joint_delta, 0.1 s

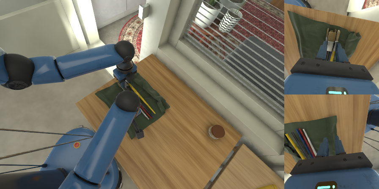R joints -25 -1 95 0 -93 -65, 397 -72 54, 0 0 -100, -100 0 0, 23. L joints -16 15 76 -1 -89 -74, 511 91 59, 2 0 -100, 100 0 2, 30. Torso joints 775. Base. Camera 293 -200 679, 35 27 -90, 76 -65 9

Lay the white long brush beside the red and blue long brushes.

L495494498501508505490
